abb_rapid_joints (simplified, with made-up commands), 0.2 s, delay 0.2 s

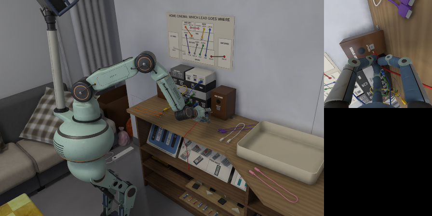R joints 51 58 92 117 57 71, 529 -420 101, 91 1 -40, -30 68 -66, 4, tips 0 -12 147, 7 4 136, -10 3 139. Torso joints 277. Base. Camera -704 -1300 923, 62 64 -45, 69 -72 -7
MoveAbsJ [50.9,58.1,91.6,116.6,57.3,71.4], v10, fine, tool0;
g_MoveTo 3.7;
Set_thumb [0.0,-11.5,146.7];
Set_index [6.7,4.0,136.4];
Set_middle [-9.9,2.7,139.0];
Set_torso [276.8];
Set_base [0.0,0.0,0.0];

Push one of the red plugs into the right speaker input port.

MoveAbsJ [46.5,65.4,81.4,120.0,58.7,68.3], v300, fine, tool0;
g_MoveTo 0.0;
Set_thumb [0.0,-8.6,145.4];
Set_index [-1.9,0.7,130.5];
Set_middle [-0.7,1.5,133.9];
Set_base [0.1,-0.2,0.0];
